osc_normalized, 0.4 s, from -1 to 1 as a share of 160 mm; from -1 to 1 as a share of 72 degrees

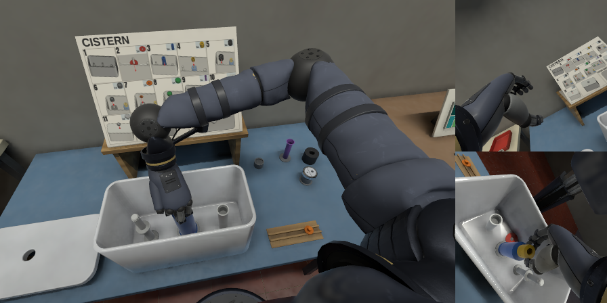R 380 -20 201, 19 17 -97, -98 -8 -21, 23, tips 11 28 124, 23 69 125, 5 64 124, -10 43 56, -22 42 50. L 458 313 502, 47 -36 -81, -77 28 -57, 65, tips 15 -7 124, 21 -87 125, 4 -86 125, -12 -87 122, -27 -88 110. Base. Head -26 49. Camera 120 -32 671, 59 -29 -76, -44 -90 0

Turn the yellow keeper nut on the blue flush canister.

[0.003, 0.003, -0.002, -0.003, 0.005, 0.336, 0.84, 0.011, 0.002, 0.004, 0.000, 0.000, 0.000, 0.000, 0.000, 0.000, 0.000, 0.000, 0.000, 0.000, 0.000, 0.000, 0.000, 0.002, 0.000, 0.000, 0.000, 0.000, -0.35, 0.000, 0.000, 0.000, 0.000, 0.000, 0.000, 0.000, 0.000, 0.000, 0.000, 0.000, 0.000, 0.000, 0.000, 0.000, 0.000, 0.000, 0.000, 0.000, 0.000]
